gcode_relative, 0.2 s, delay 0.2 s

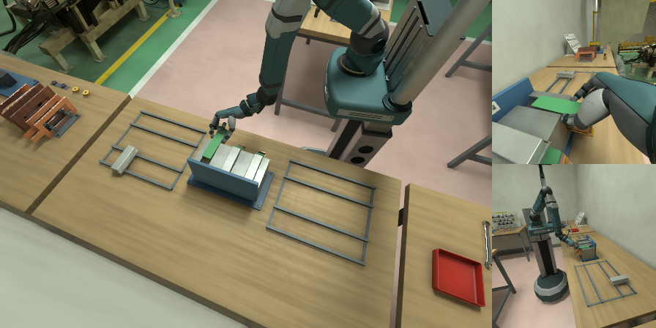R 519 303 120, 23 72 -66, 97 -23 9, 18, tips 16 24 124, 15 70 125, 6 45 64. Base. Camera 316 806 842, 10 -49 -87, -98 -18 -1

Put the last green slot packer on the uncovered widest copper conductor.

G91 G1 X0.2 Y0.3 Z-6.9 A0.5 B0.4 C-0.6 S3.4
